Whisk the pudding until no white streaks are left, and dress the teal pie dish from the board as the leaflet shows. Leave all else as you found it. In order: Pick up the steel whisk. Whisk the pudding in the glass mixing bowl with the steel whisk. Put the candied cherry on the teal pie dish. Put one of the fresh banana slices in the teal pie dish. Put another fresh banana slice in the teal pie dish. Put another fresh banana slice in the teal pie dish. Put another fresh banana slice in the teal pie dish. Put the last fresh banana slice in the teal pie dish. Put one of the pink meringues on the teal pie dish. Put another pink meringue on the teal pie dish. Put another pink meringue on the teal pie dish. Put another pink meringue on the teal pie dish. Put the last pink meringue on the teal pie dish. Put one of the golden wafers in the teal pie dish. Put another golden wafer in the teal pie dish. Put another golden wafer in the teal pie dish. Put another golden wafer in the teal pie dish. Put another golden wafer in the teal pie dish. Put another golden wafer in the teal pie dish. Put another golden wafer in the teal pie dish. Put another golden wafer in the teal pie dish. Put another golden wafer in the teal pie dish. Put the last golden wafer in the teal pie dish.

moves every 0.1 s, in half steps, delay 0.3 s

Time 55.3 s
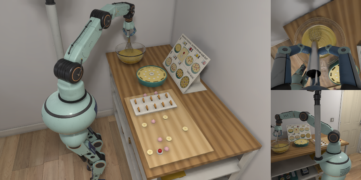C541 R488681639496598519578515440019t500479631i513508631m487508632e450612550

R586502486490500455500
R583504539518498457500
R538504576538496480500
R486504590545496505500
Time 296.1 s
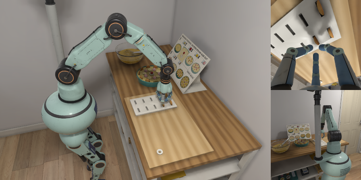C541 R545716480500600500571500430021t500482646i516509647m484509646e480596481

R502532506
R501518502
hold
hold
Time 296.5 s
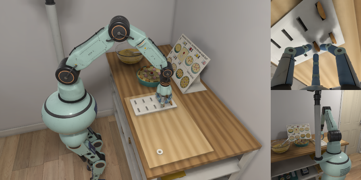C541 R545723482500600500571500429027t500478646i519511646m481511646e483599482

R500500500
hold
Rt500504500i496498500m504498500
hold
Rt500504500i496497500m504497500
R500502500t500504500i496497500m504497500
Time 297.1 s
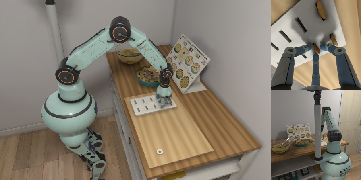C541 R545725483500600500571500429028t500478646i519511646m481511646e484600482

Rt500504500i496497500m504497500
Rt500504500i495498500m504498500
Rt500504501i495498500m505498500
Rt500504501i499500500m505498500
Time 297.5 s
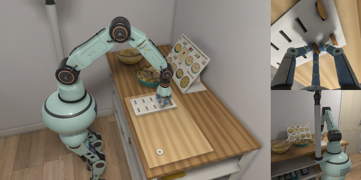C541 R545725483500600500571500429018t500483646i515508647m486508647e484601482

Rt500502498i496497497m504498497
Rt500504497i492495495m507496495
Ri491495495m506497496
R500498500m505499497
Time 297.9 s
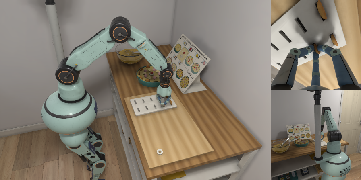C541 R545725483500600500571500429010t500487647i512507648m489506648e484601482

R500490500m504501498
R498482501500498500500i493496496
R498464507500492500500m505501499
R498448520500484500500
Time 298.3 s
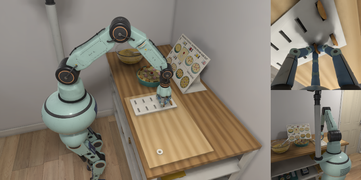C541 R545725483500600500571500429008t500488646i512506647m490504645e484601482

R497442545500468500500t500501499i495496497m503502500
R494442569500448500500
R493454586500434500500i494496497
R491468593501426502500i492495496
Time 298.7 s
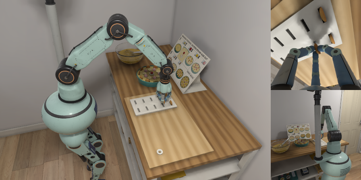C541 R545717484500600500575500434008t500488646i512507647m490504646e480596483

R493478599503422501500t500502499m504501499
R493488599502422499500t500503498i491495495m505501498
R491496599502422499500i492495496
R492502597502424499500t500503499
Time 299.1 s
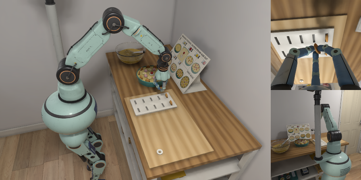C541 R543707502500600500597500476008t500488646i512506647m490505646e475592491

R493516592502426499500
R493526586504432499500
R495530564504450499500
R497526539502468499500
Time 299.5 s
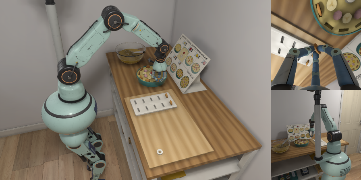C541 R541706524500600501594500534008t500488645i512506647m491505645e474593500

R499516517t500501500i494496497m501502500
R499504504502496499500
hold
Ri493495496
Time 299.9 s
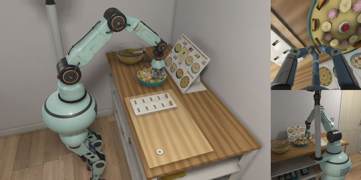C541 R540712538499600503573499568008t500488645i512506647m491505645e476598508

hold
R501504502
R501510502
R500512500
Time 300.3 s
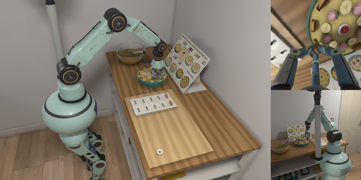C541 R540712539499600503572498569009t500488646i512506647m490505646e476598508

R500512500
R500512500
R500510500
R500510500
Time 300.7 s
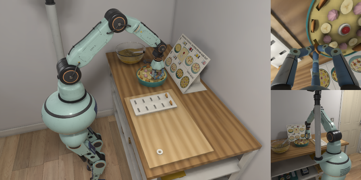C541 R540714539499600503572498569009t500488646i512506647m490505646e477599508

R501512502
R501512502
R500510500
R500510500
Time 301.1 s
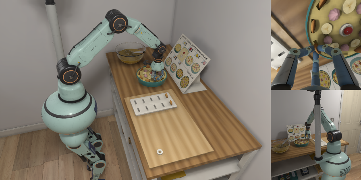C541 R540716539499600503572498569009t500488646i512506647m490505646e477600508

R500512500
R500512500
R500512500
R500498500
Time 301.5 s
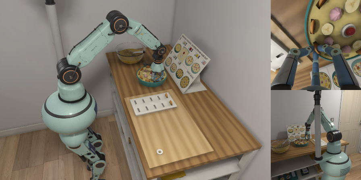C541 R540719539499600503572498569009t500488646i512506647m490505646e478601509

hold
hold
hold
hold
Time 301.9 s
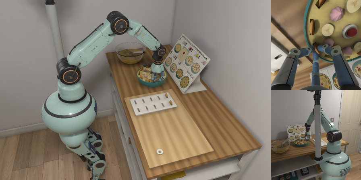C541 R540720539499600503572498569008t500488646i512506647m490505646e479602509

hold
Ri496497498m501501500
Rt500501500i499500500m501500500
Rt500498500i502501500m498501500
Rt500497500i502501500m497502500
hold
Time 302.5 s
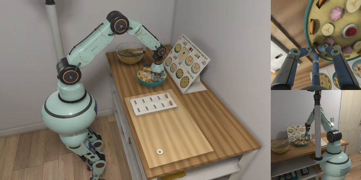C541 R540720539499600503572498569009t500488646i512506647m490505646e479602509

hold
R499496498t500498500
R500488500
R501476497500504500500
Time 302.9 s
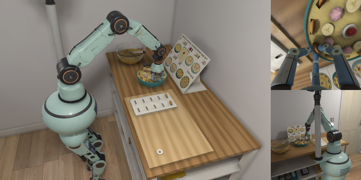C541 R540720539499600503572498569013t500486646i514508647m488507646e479602509

R501464491500512500500t500499501
R506460477499526503500m499501501
R513464460499544503500
R517476447499560503500
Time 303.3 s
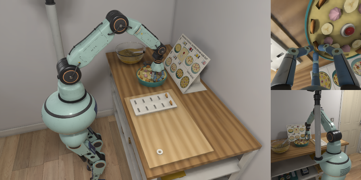C541 R540717539500600503573498568015t500485646i514508647m487507646e478600508

R519490440499570503500
R520500435498576501500
R520506435496574501500
R522510435496576501500
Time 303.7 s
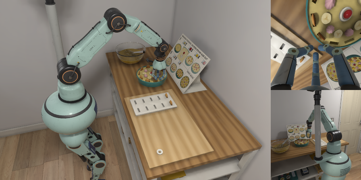C541 R542709531499600503591500543017t500484647i514508647m486508647e476597504

R522514435498576501500
R520516435498574501500
R518520438498572501500
R515522447497560499500
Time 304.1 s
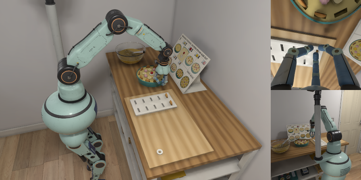C541 R547710517499600501599501486017t500484647i514508647m486508647e479597498

R512518465497542499500
R506510479498526501500
R501504491500510500500
hold
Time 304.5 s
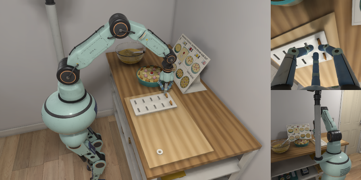C541 R551714504499600500578501438017t500484647i514508647m486508647e482600492

R500500500
hold
R501504504t500494500i505503500m495503500
R505514511
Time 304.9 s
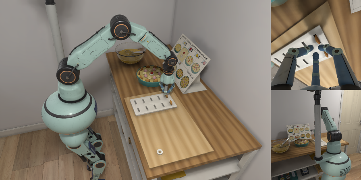C541 R552716501499600500570500429017t500484647i514508647m486508647e483601491

R507524517
R507536515
R505538511499498498500
R502526506
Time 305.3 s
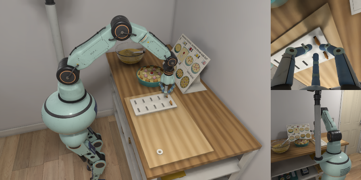C541 R553718502500600500571500429026t500479647i518510647m482510647e484602491

R501514502
hold
hold
hold
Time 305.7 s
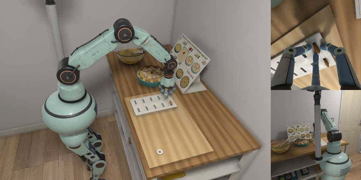C541 R554725504500600500571500430028t500478647i519511647m481511647e487607493

Rt500505500i495497500m505497500
R497500499
Rt500505500i494497500m505497500
Rt500505500i494497500m505497500
Rt500505500i494497500m505497500
Rt500505500i494497499m505497499
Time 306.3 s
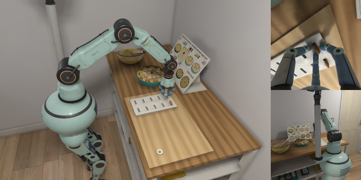C541 R554725504500600500571500430021t500482647i516509647m484509647e487607493

Ri498499499m506497499
R500500500t500503498i494497496m505498497
Rt500505497i491495495m507497496
Rt500503498i492495496m505498497
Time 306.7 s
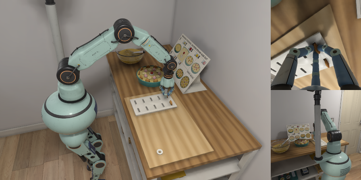C541 R554725504500600500571500430011t500486647i512507648m489506647e487607493

hold
R500492500i493496497m505500498
R501482502
R499464504501494502500
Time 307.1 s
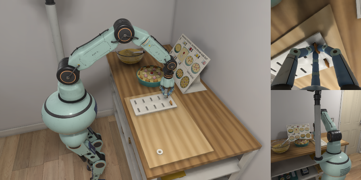C541 R554725504500600500571500430008t500488646i512506647m490504646e487607493

R499452511501484502500
R501446525500464500500
R502446539500444500500i492496496
R500458548501432502500
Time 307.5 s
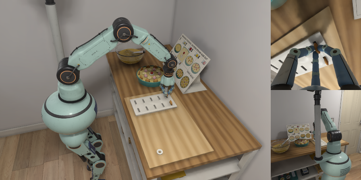C541 R554721504500600500572500431008t500488646i512506648m490505646e486605493

R502470554503424501500t500503498i491495495m506500497
R502480554503422501500i490495495
R501486552500422500500t500504498m507500497
R500488554502422499500
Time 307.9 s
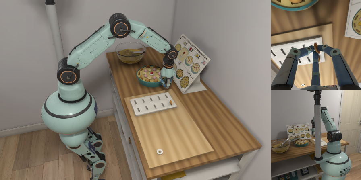C541 R554710512500600500593500463008t500488646i512506648m490505646e482600496

R500490554503422501500
R500494554503424501500t500503499
R502498554502424499500
R502502554502422499500
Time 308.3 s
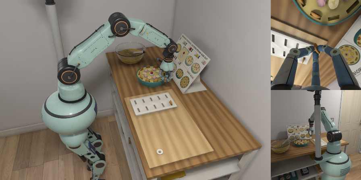C541 R554706524499600501598501522008t500488646i512506647m491505646e481601501

R501508552504422499500
R501518550504426499500
R500528548502432499500
R501528537502448499500
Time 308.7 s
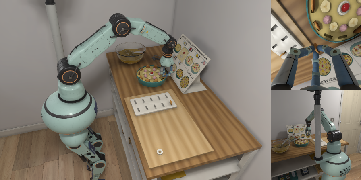C541 R554705536498600501569501573008t500488646i512506647m491505646e482605507

R501522523502468499500
R499512509502484499500t500502499i491495495m505501499
R501502502t500501499m504501499
Ri492496496
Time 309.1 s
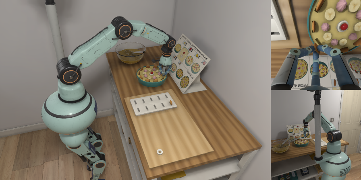C541 R554710546497600502525499597008t500488646i512506647m491505646e484611512

hold
R500502500
R500506500
R500510500
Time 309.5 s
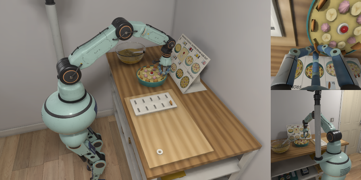C541 R554712547497600503518498598008t500488646i512506647m490505646e484612513

R498510501
R498510501
R500512500499500498500
R500512500
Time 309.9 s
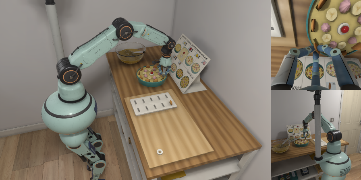C541 R554713547497600503518498598008t500488646i512506647m490505646e485612513

R500512500
R500512500
R500510500
R500510500
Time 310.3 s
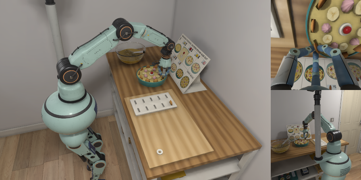C541 R554715547498600503518498598008t500488646i512506647m490505646e485613513

R500510500
R500512500
R500512500
R500512500
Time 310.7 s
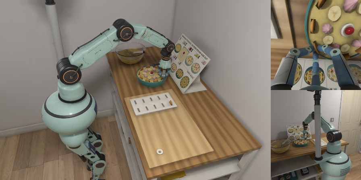C541 R554718547498600502518498598008t500488646i512506647m490505646e485614513

R500510500
R500500500t500502500i490495495m506500498
hold
hold
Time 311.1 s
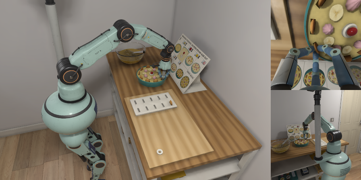C541 R554720547498600502518498598008t500488645i512506647m490505646e486615514

Rm505500498
hold
hold
Rt500501500i495497498m503500499
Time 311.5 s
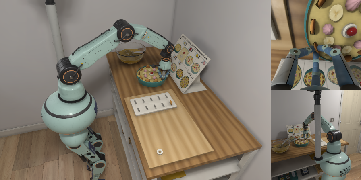C541 R554720547498600502518498598008t500488646i512506647m491505647e486615514

Rt500501500i499500500m501500500
Rt500498500i502501500m498501500
Rt500495500i503502500m496502500
Rt500493500i505503499m494504500
Rt500492501i503502499m493504500
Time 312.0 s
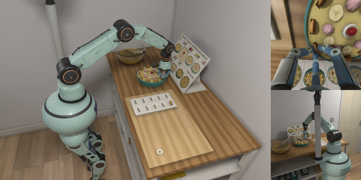C541 R554720547498600502518498598009t500488646i513507648m490505647e486615514

Rt500493501m493504500
Rt500495501i500500499
R500498500t500496501
R500490500t500499500i497498499m501499500
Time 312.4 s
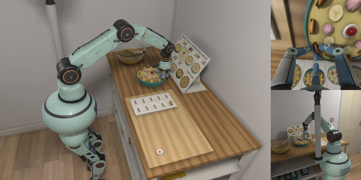C541 R553720547498600502518498598020t500482646i517510647m485509646e486615514

R501476497500504500500t500506498i492496497m508496497
R501462489500512500500t500512495i487492493m514492493
R502456472498526501500t500501501i502501501m500500501
R502462451498546501500t500499501i501501501m500500501
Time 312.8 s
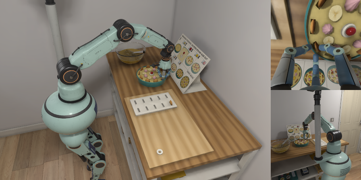C541 R553718547498600502519498598023t500479646i515509646m482510646e486615513

R503474436498562501500t500495503i508505504m493504504
R504486424499572503500
R502498420499576503500
R502502420498578501500
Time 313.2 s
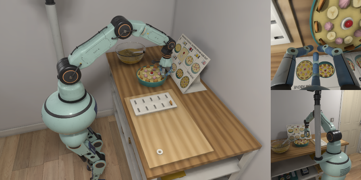C541 R554710540498600502544499590013t500483646i511507645m488507645e483609510

R503506422496576501500
R503506422496576501500
R504508419498578501500
R504508419498578501500
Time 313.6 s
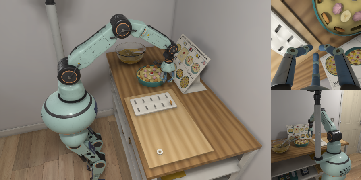C541 R555709522499600502586500551021t500481647i515509646m484509646e483604501

R502510420498578501500
R503512422497576499500
R504514424497574499500
R504516424498572501500
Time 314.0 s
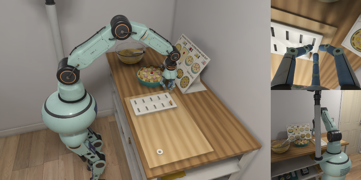C541 R556711504499600501600502494021t500481647i516509646m484509646e484602493

R503518436500562500500
R501516456499544498500
R501510475497526499500
R501504491
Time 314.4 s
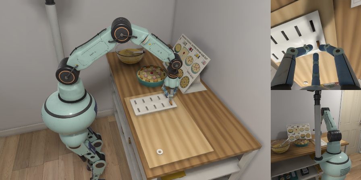C541 R557714488499600500581501442021t500481647i516509646m484509646e485602485

hold
R500500500
hold
R501504504t500497500i504502500m497502500
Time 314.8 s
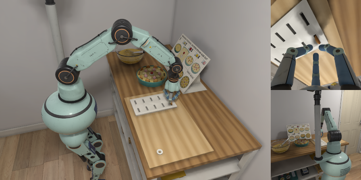C541 R557716483500600500570500429021t500481647i516509646m484509646e486603482

R505512511
R507524515t500497500
R507536515
R504538511
R502526506
